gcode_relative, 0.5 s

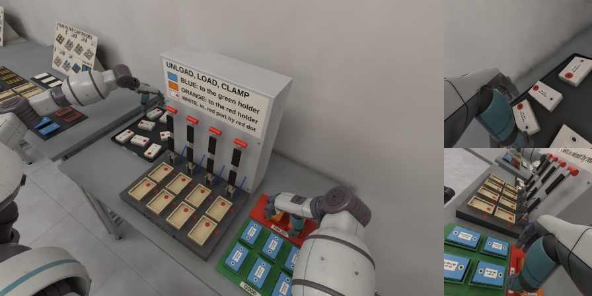R 656 -558 95, 0 0 -100, 27 96 0, 63, tips 21 16 153, 30 99 155, 5 100 155. L 943 314 24, -1 0 -100, -99 12 1, 90, tips 22 -3 154, 30 -113 154, 6 -113 154. Base. Camera 224 -557 795, 62 35 -70, 54 -84 6

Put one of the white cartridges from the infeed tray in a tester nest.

T1 G91 G1 X0.0 Y0.0 Z0.0 A0.0 B0.0 C0.0 S62.5
T2 G91 G1 X0.9 Y0.8 Z-6.6 A0.0 B0.0 C0.0 S90.1
